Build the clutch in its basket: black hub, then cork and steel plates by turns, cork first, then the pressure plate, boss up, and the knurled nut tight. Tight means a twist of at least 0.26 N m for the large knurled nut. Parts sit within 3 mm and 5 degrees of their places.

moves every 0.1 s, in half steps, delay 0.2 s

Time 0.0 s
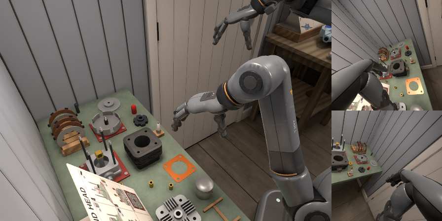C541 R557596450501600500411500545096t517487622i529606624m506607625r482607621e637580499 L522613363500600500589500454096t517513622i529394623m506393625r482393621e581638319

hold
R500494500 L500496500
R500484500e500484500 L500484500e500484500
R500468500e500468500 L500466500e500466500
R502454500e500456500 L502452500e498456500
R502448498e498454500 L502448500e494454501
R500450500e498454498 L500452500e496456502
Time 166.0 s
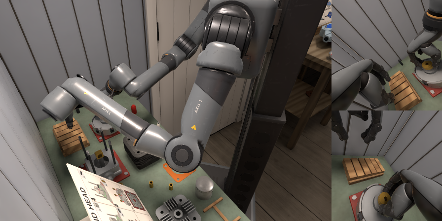C541 R434664435499600496410501543028t516521624i525566625m506566625r486543556e518621493 L412644403490599514555517418030t517476623i526430625m506430624r487460567e509619348

R498504504502512500500
hold
hold
R498502504t502512497i500493498m500497499e492496507
Rt501504500i500498500m500499500e491492509
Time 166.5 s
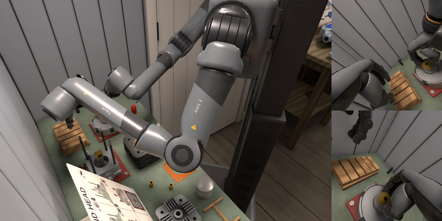C541 R434664435499600496419501558028t516521624i525566625m506566624r486543556e514617491 L412644403491599514555517418030t517476623i526430625m506430624r487460567e509619348

R498500502t500499500i500501500m500501500
Rt500499500i500502500m500502500
Rt500499500i500502500m500503500
Rt500499500i500503500m500503500
Rt500496500i501507500m500507500r500499502
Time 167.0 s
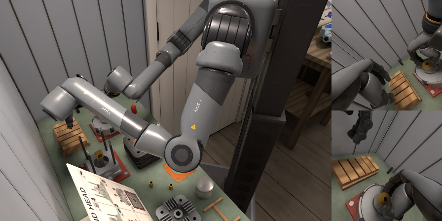C541 R434664435499600496419501558032t516518624i525567625m506567625r486543556e513616492 L411645403491599514555517418030t517476623i526430625m506430624r487460567e509619348

Rt501493500i501510500m500509500r500499505
Rt501495500r500499505
Rt501499500r500499505
Rt500503500r500499505
Rr500499504
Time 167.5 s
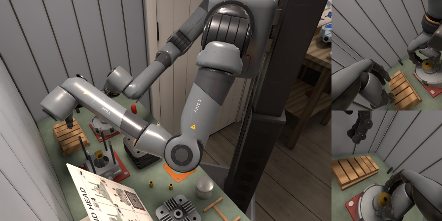C541 R434664435499600496419501559049t517512624i526578625m506577625r487542561e513616492 L411645404491599514555517418030t517476623i526430625m506430624r487460567e509619348

Rr500499503
hold
hold
R500500500500492500500r500500501
R500500500500484500500
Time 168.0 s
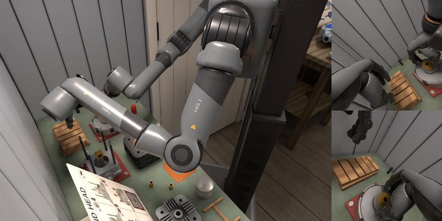C541 R434664435499600496419501559046t517515624i526578625m506578625r487540566e513616492 L411645403491599514555517418030t517476623i526430625m506430624r487460567e509619348

R500500502500474500500
R500500502500466500500
R502500502500462500500
R502500500500462500500e497494542
R502500498500462502500
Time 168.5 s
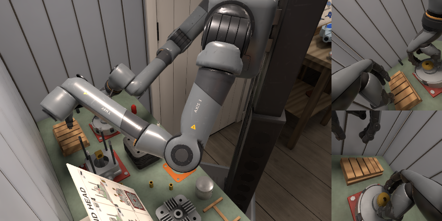C541 R433664435500600497408501539046t517515624i526578625m506578625r487540567e513616497 L411645403491599514555517418030t517476623i526430625m506430624r487460567e509619348

R500500498500462502500
R500500500502462500500
R500500502502464500500
R502500500500464500500
R500500500500462500500
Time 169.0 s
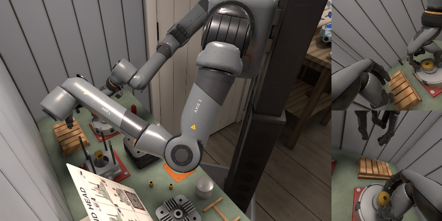C541 R434664435500600498400500504046t517515624i526578625m506578625r487540567e512614507 L411645403491599514555517418030t517476623i526430625m506430624r487460567e509619348

R500498500500462500500e491480533
R500500500500462500500
R500500500500462500500
R500498500500464500500
R502498500500464500500
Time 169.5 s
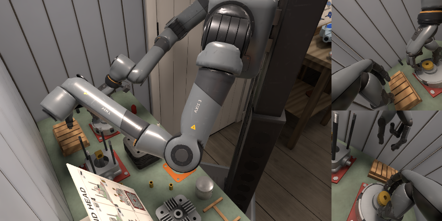C541 R433664435500600499406500466046t517515624i526578625m506578625r487540567e510609517 L411645403491599514555517418030t517476623i526430625m506430624r487460567e509619348

R502500500500462500500
R500500500500462500500
R500498500500462500500
R500498500502462500500e477462512
R500500500502464500500
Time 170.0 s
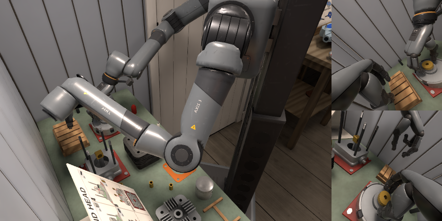C541 R434664435500600500422500438046t517515624i526578625m506578625r487540567e507604521 L411645403491599514555517418030t517476623i526430625m506430624r487460567e509619348

R500500500500472500500
R500500502500480500500
R500500500500488500500
R500498500
hold
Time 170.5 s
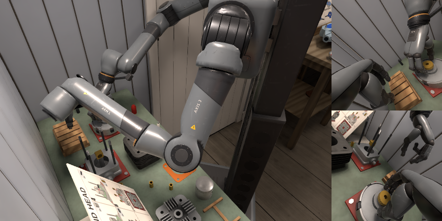C541 R433664435499600501441500419046t517515624i526578625m506578625r487540567e503596523 L411645403491599514555517418030t517476623i526430625m506430624r487460567e509619348

hold
R500500500
R496500500 L496500502 B498500500
R490500503 L488500503 B495500500
R484498503 L484498503 B491500500
R480498506 L480498506 B489500500
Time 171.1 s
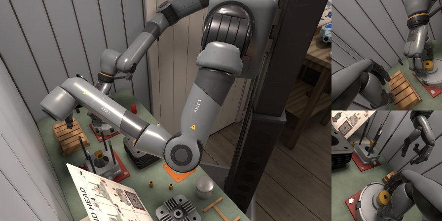C541 R433664435500600501442500419046t517515624i526578625m506578625r487540567e503595522 L411645403491599514555516418030t517476623i526430625m506430624r487460567e509619348

R478498506 L478498506 B488500499
R477498508 L477498508 B487500499
R478500506 L479500508 B488500499
R484500503 L484500503 B491500500
R488500503 L490500501 B495500500
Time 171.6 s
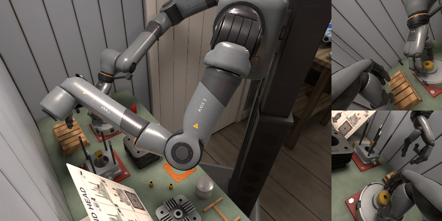C541 R434664435500600501442500419046t517515624i526578625m506578625r487540567e507593518 L411645404491599514555517418030t517476623i526430625m506430624r487460567e509618349

hold
hold
hold
hold
hold
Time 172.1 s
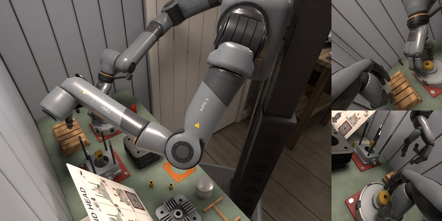C541 R433664435500600501441500419046t517515624i526578625m506578625r487540567e508593517 L411645404491599514555517418030t517476623i526430625m506430624r487460567e510617350

R502500500500492500500
R500500500500484500500
R498500500500474500500
R500500500500466500500
R502498498500464500500
